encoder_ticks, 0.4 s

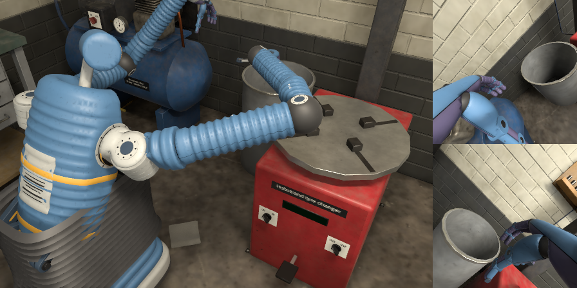R joints -32 123 63 108 48 -47 71, 919 -318 774, 42 2 -91, 91 4 42, 70, tips 15 -1 142, 24 84 142, 7 83 142, -9 32 70. L joints 110 8 -36 84 34 -116 39, 901 22 924, 0 0 -100, -100 0 0, 116, tips 15 27 139, 23 -111 142, 6 -111 142, -11 -112 137. Torso joints 28. Camera -513 -952 1584, 66 43 -62, 54 -84 -1
1688,3453,2763,3277,2594,1511,2852,70,15,-1,142,24,84,142,7,83,142,-9,32,70,3296,2144,1637,3009,2430,732,2492,116,15,27,139,23,-111,142,6,-111,142,-11,-112,137,28

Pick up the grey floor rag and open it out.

1755,3357,2755,3395,2661,1457,2794,71,15,-1,143,24,84,142,7,83,142,-9,32,70,3293,2145,1636,3009,2430,733,2491,116,15,27,139,23,-111,142,6,-111,142,-11,-112,137,29
